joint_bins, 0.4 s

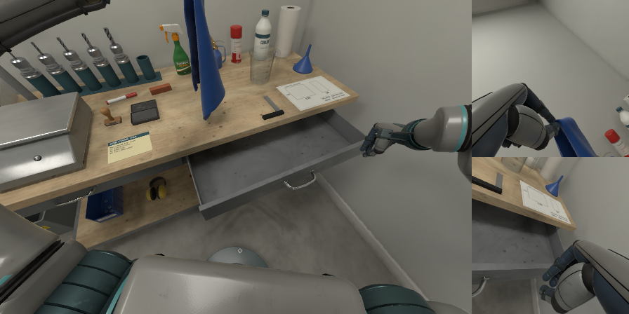R joints 151 98 52 127 41 102 -172, 458 -357 230, 0 -1 -100, 98 -18 0, 5, tips 15 38 122, 21 58 122, 4 58 123, -12 58 120, -27 60 108. L joints 156 44 55 97 -113 -51 89, 649 171 576, 82 0 -57, -57 0 -82, 0, tips 17 -47 121, 16 -61 122, 7 -33 71, -8 -29 64, -17 -31 56. Torso joints 710. Camera 123 7 609, 58 6 -81, 10 -100 0

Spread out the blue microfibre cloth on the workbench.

128 128 128 128 128 128 128 14 128 128 128 128 128 128 128 128 128 128 128 128 128 128 128 128 128 128 128 128 128 128 0 128 128 128 128 128 128 128 128 128 128 128 128 128 128 128 128
